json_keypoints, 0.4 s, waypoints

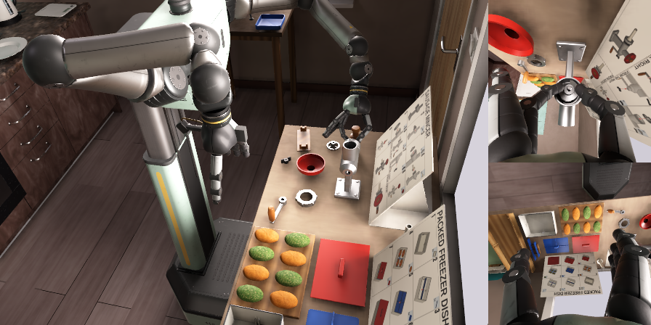R 310 -453 475, 0 0 -100, 0 100 0, 126, tips 0 -75 145, 23 74 147, 0 74 147, -23 74 147. L 543 91 150, -1 -70 -71, 100 -1 0, 17, tips 0 18 144, 23 -94 137, 0 -17 146, -23 -93 137. Base. Camera 619 -1112 1154, -28 69 -67, 95 27 -11
{"right": {"points": [310.3, -453.5, 594.7, 310.1, -526.3, 474.6, 310.0, -380.2, 474.8], "thumb": [0.0, -75.3, 145.1], "index": [23.0, 73.6, 146.7], "middle": [0.0, 73.6, 146.7], "ring": [-23.0, 73.6, 146.7]}, "left": {"points": [543.9, 175.8, 235.7, 561.8, 91.2, 150.3, 524.5, 91.5, 150.4], "thumb": [0.0, 18.0, 144.4], "index": [23.0, -93.7, 136.7], "middle": [0.0, -17.0, 146.3], "ring": [-23.0, -93.0, 136.7]}, "base": [0.0, 0.0, 0.000]}

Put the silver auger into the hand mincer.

{"right": {"points": [310.1, -453.1, 594.8, 310.1, -526.0, 474.7, 309.9, -379.9, 474.8]}, "left": {"points": [543.8, 186.7, 236.3, 562.4, 102.2, 150.9, 523.8, 102.5, 150.9], "thumb": [0.0, 18.8, 144.3], "index": [23.0, -102.3, 129.9], "middle": [0.0, -17.6, 146.2], "ring": [-23.0, -102.0, 129.7]}}
